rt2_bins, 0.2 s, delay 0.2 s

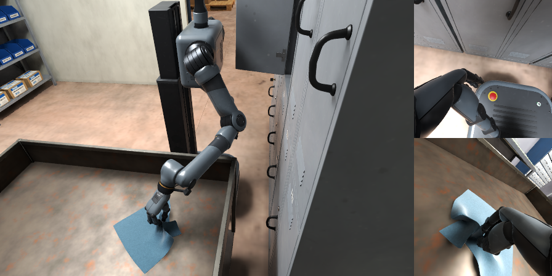R -14 -648 622, 2 2 -100, -61 -79 -3, 1, tips 17 39 122, 24 57 124, 6 57 123, -14 42 57. L 154 178 442, -32 -65 -69, -65 -38 66, 96, tips 17 13 122, 29 -106 123, 6 -107 125, -18 -107 121. Camera 328 -1198 1501, -18 77 -62, 98 19 -6

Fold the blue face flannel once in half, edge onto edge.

0 128 128 128 127 128 128 255 128 128 128 128 128 128 128 128 128 128 128 128 128 128 128 128 128 128 0 128 128 128 128 128 128 128 128 128 128 128 128
